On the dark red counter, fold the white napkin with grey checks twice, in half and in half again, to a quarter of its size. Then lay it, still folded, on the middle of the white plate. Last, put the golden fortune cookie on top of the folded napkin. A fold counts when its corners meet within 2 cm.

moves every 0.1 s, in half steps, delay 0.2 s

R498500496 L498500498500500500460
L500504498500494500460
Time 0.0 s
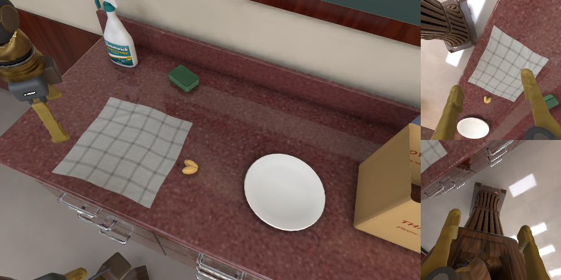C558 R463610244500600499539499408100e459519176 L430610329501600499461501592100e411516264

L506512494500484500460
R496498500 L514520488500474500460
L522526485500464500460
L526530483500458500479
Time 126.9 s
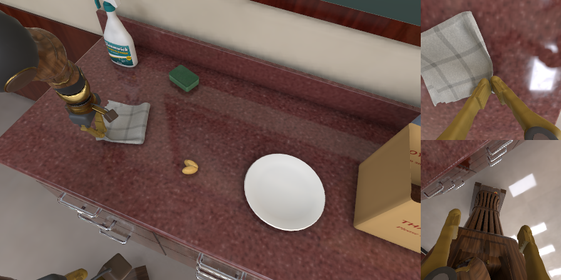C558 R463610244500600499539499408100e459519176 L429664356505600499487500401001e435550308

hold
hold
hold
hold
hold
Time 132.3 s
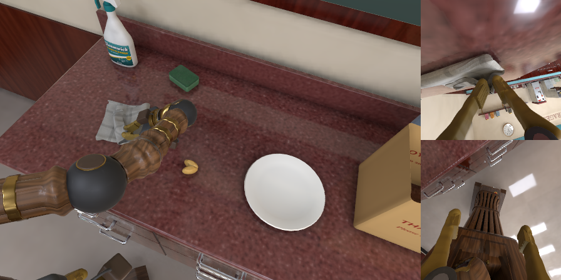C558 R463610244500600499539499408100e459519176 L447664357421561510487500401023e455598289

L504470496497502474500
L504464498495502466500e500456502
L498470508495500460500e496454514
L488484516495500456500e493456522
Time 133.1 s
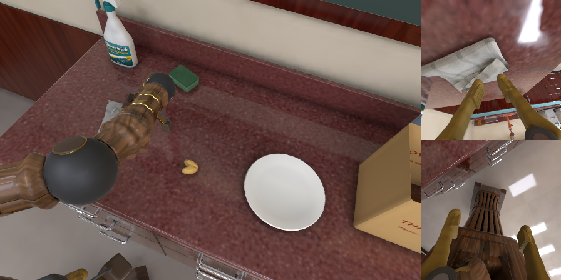C558 R463610244500600499539499408100e459519176 L446659361450586507486500401024e455580288

L473508535495500456500
L473508535495500456500
L473506533495500456500
L475504531495500458500
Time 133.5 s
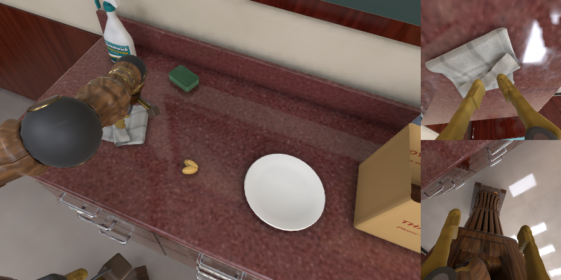C558 R463610244500600499539499408100e459519176 L443660367472596504486500401024e451572295

L477504525495500464500
L483502520497500472500
L488500510500500482500
hold
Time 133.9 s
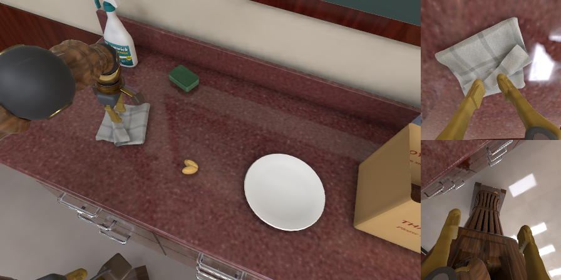C558 R463610244500600499539499408100e459519176 L439662372496600500486500401024e440561310

L496498500
hold
hold
hold
hold
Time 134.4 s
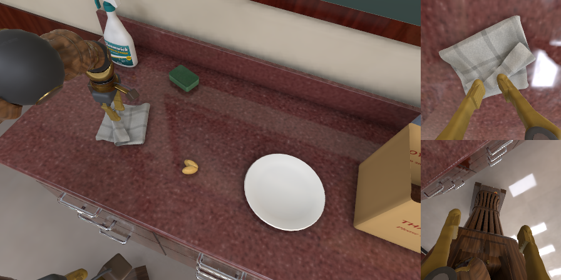C558 R463610244500600499539499408100e459519176 L438662373500600500486500401024e438560311

L496498498
L494498498
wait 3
L492502486498500500486
L489506474e518522490
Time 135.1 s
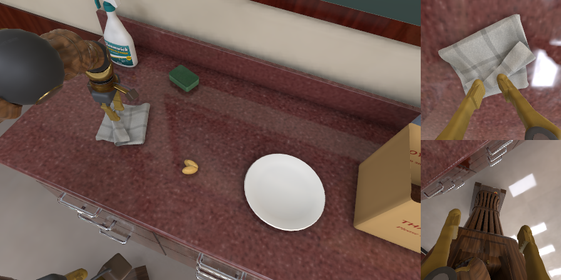C558 R463610244500600499539499408100e458519176 L438662373500600500486500401024e438560312

L487508464e520520485
L487508466500498500500
L489504476
hold
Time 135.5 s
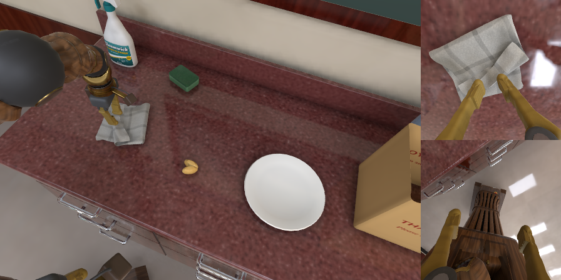C558 R463610244500600499539499408100e459519176 L437663369500600500486500401024e439559310

hold
hold
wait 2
L500500496502494498500
L506502494502486498500
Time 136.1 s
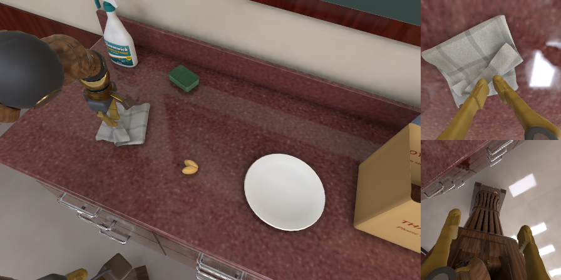C558 R463610244500600499539499408100e459519176 L436664367500600499487499401009e439558309

L510504492504480498500
L512504492504478500500
L512502492504476500500
L512502492504476500500
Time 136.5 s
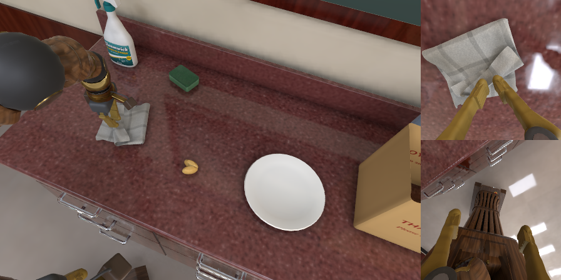C558 R463610244500600499539499408100e458519176 L437664366500600501495501400009e441559307

L512502492504476500500
L510506492504478500500
L508516494504482500500
L504528496502488498500
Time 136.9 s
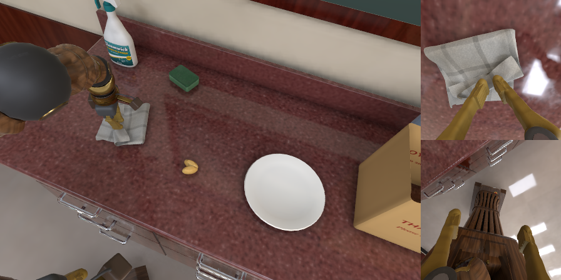C558 R463610244500600499539499408100e458519176 L440665365500600503509503400009e443560304

L500534498502494498500
L496534498
L496524498
hold
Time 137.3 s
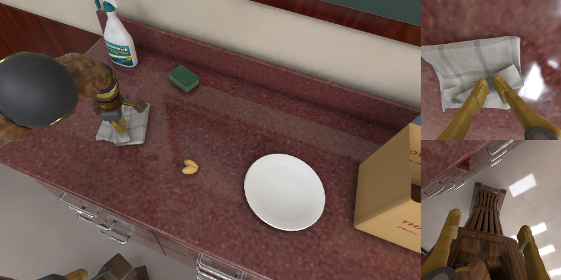C558 R463610244500600499539499408100e458519176 L441670365500600504516504401009e444563305

hold
hold
hold
L491502530500494500540
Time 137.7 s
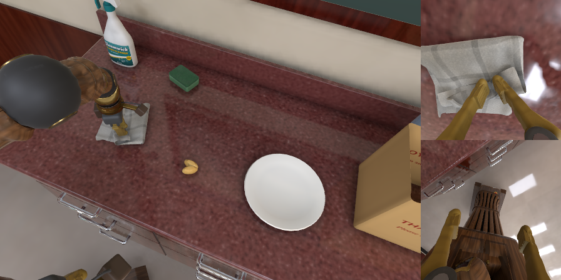C558 R463610244500600499539499408100e458519176 L441672364500600505516505401009e444564306

L486502558500490500540e501560534
L484504568500490500540
L485508554500494500540
L489510530502498500540
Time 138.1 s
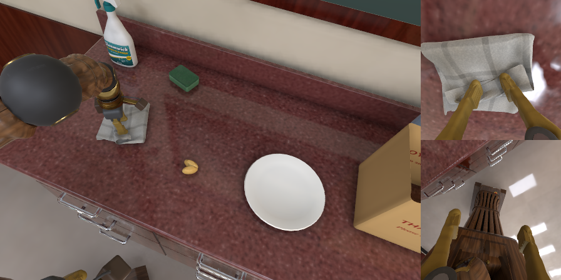C558 R463610244500600500539500408100e459519176 L440671371500600504520504402050e443567310

L492510514502498502538
L494508502502500502500
hold
L496504498504500500500
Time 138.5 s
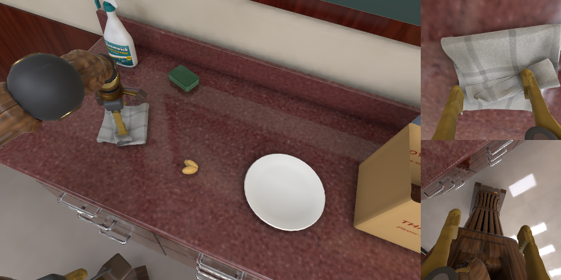C558 R463610244500600499539499408100e459519176 L439672376500600503521503402100e442569313

hold
hold
hold
L496476498
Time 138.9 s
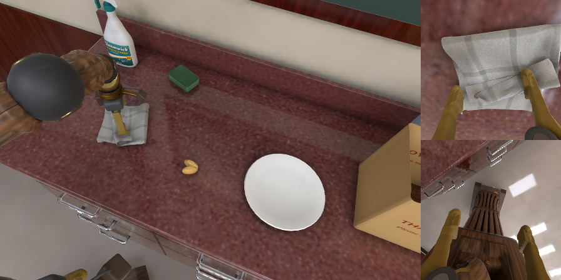C558 R463610244500600499539499408100e459519176 L439672376500600504521503402100e442570313

L496452498502502500500
L496438500502512500500
L494444498502524502500
L492464500502536502500
L492484500500542502500
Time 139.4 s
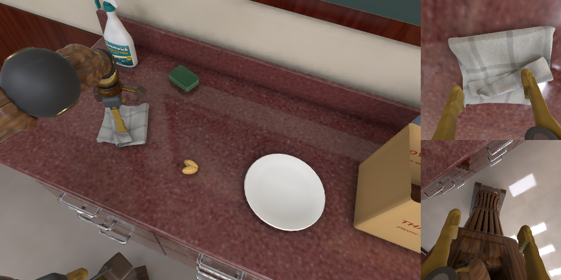C558 R463610244500600499539499408100e459519176 L440666376500600504520504402100e441565311

L494494500500544500500
L494498500500544500500e500520512
L494498500500544500500
L494498500500546500500
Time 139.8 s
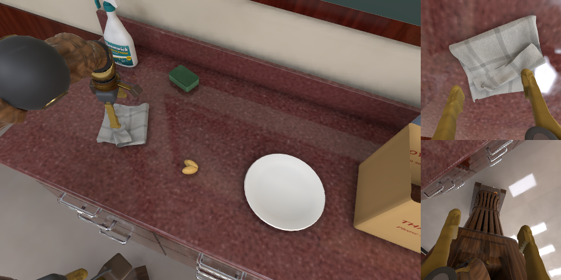C558 R463610244500600499539499408100e459519176 L439662376500600504497504400100e439561311

L494498500500546500500
L494498500500546500500
L494496500500544500500
L494496500498544500500
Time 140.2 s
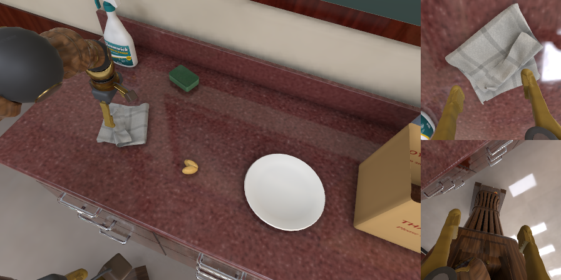C558 R463610244500600499539499408100e459519176 L439662376501600504470504405100e437559313

L494498500500544502500
L492498500500546502500
L494498498500546500500e504522510
L494498498500544500500
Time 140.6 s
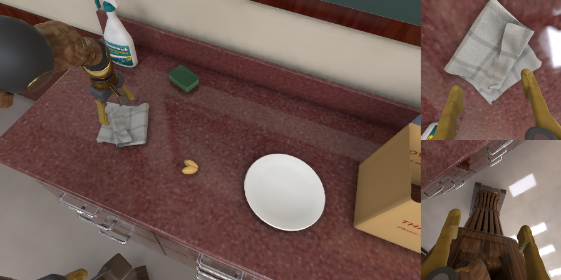C558 R463610244500600499539499408100e459519176 L438662376501600503446503416100e435557315

L494498498500544500500
L494498500500544500500
L492496500500546500500
L494496500500544500500
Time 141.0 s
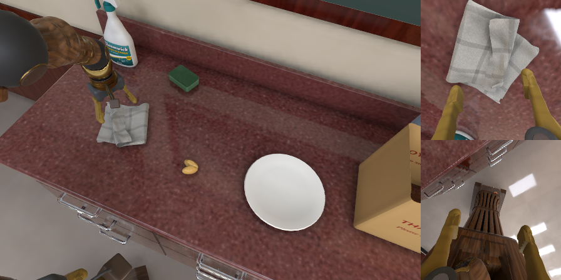C558 R463610244500600499539499408100e459519176 L438662376502600503425503434100e433556316

L494498500500544500500
L494498500500544502500
L494498500500546502500
L492496500500546500500
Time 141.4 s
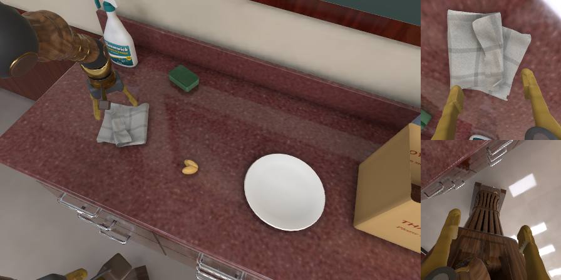C558 R463610244500600499539499408100e459519176 L437662376502600502409503459100e429554319

L492496500500546500500
L494498500500544500500
L494498498500544500500
L494498500500544500500
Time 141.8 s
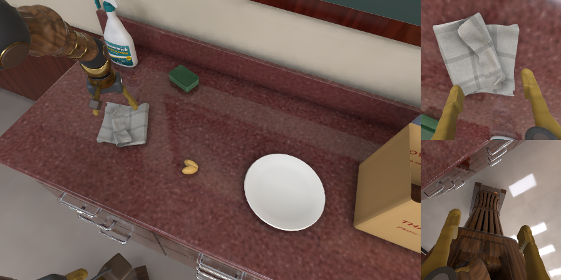C558 R463610244500600499539499408100e459519176 L437661377502600501402502483100e427553320

L492498500500544500500e510524508
L492498500500544502500e512526508
L494496500500544502500e510526508
L494496498500542502500
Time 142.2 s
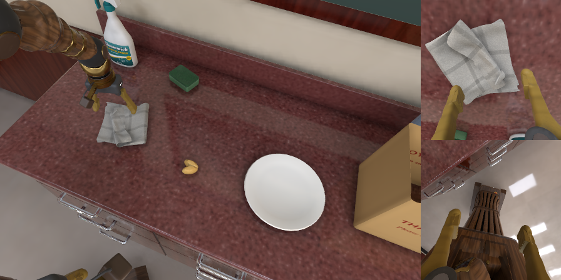C558 R463610244500600499539499408100e459519176 L436661377502600500400502509100e424552322

L494496500500536500500
L494498500500528500500
hold
L496498498500508500500
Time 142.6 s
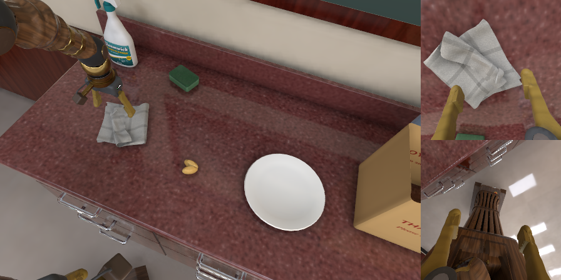C558 R463610244500600499539499408100e459519176 L436661377501600500407501536100e421551323

hold
hold
hold
L496498500500500500460
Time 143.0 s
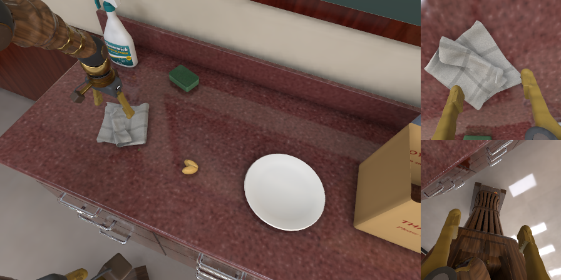C558 R463610244500600499539499408100e459519176 L436661377501600499409501541100e421551324

L496498500500500500460
L496498498500500500460
L496498498500500500460
L496498498500500500460
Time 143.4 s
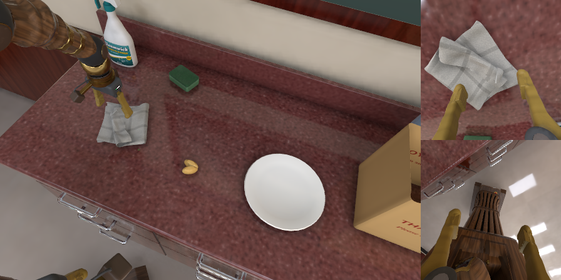C558 R463610244500600499539499408100e459519176 L435661377501600499409501541079e421551324

L496498498500500500476
hold
hold
L496498502
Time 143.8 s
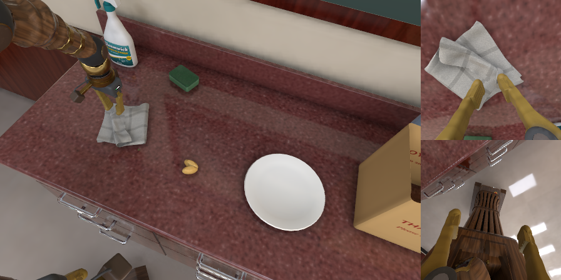C558 R463610244500600499539499408100e459519176 L435661377501600499409501541025e421551324

L492506512502502500500
L489516524502506500500
L489526526
L491530522502506500500
L494530510
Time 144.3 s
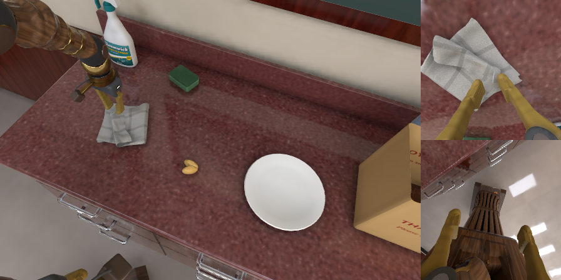C558 R463610244500600499539499408100e459519176 L435663380500600500410501543025e421553325

L494528502
L496518500
hold
hold
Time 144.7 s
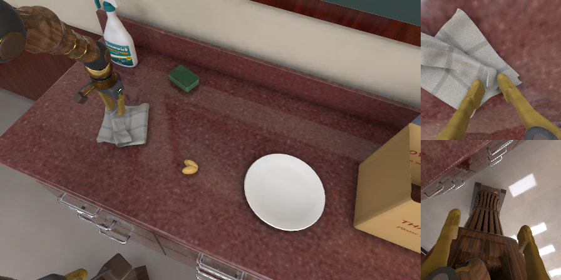C558 R463610244500600499539499408100e459519176 L434669382500600500411500545025e420559328

hold
L496498498500500500475
L496498498
hold
hold
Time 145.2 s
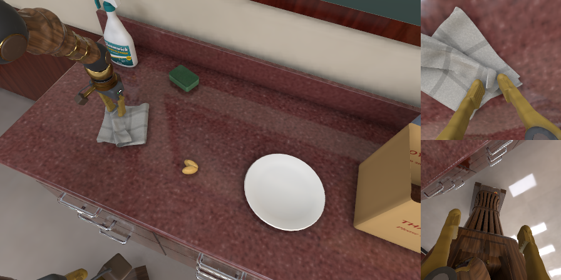C558 R463610244500600499539499408100e459519176 L434670382500600500411500545016e420559329

hold
hold
hold
hold
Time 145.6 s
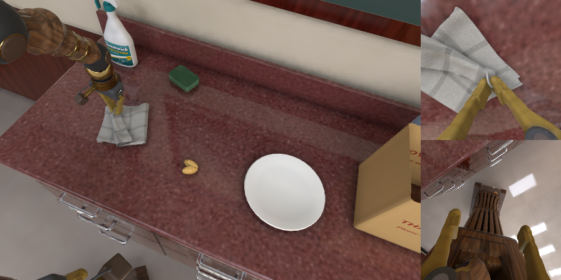C558 R463610244500600499539499408100e459519176 L434670382500600500411500545001e420559329

hold
L496492500500486500500
L496488500500472500500
L496484502500460500500
L494484502500458500500
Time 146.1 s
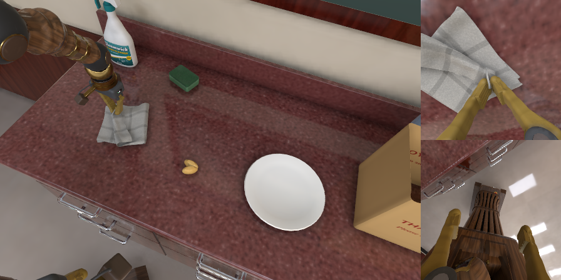C558 R463610244500600499539499408100e459519176 L434669382500600500408500539001e421559328

L494484502500456500500
L494484502500456500500
L496484502500454500500
L496484502502454500500e536530487
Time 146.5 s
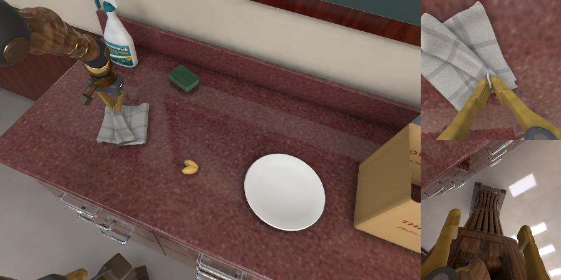C558 R463610244500600499539499408100e459519176 L434667382500600500401500514001e423558327

L496484502502454500500
L494484502500456500500
L496484502500456500500
L494484504500456500500
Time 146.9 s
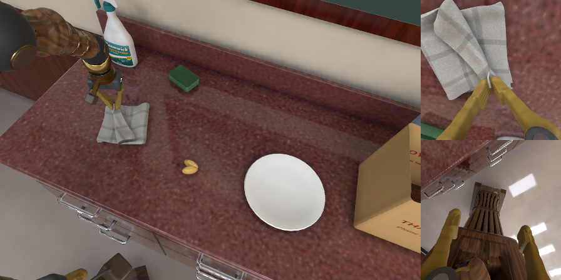C558 R463610244500600499539499408100e459519176 L434665383500600500401500490001e425558325

L494484504502454500500
L494486504500454500500
L494488502500454500500
L494488502500456500500
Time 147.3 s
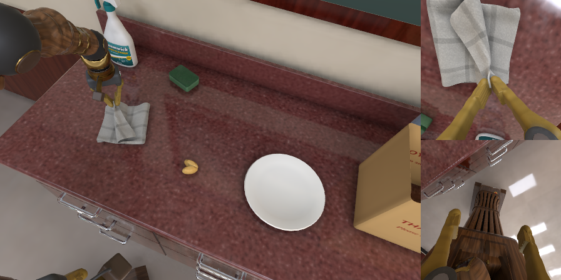C558 R463610244500600499539499408100e459519176 L433662384500600500408500461001e427559323

L494488502500456498500
L494488504500456500500
L494488504500454500500
L494488504500454500500
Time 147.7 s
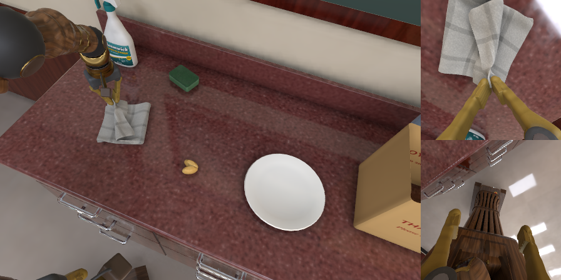C558 R463610244500600499539499408100e459519176 L433660385500600500422500438001e428559322

L492488502502454500500
L492488502502456500500e524534495
L492488502502456500500e524536495
L494490504500456500500
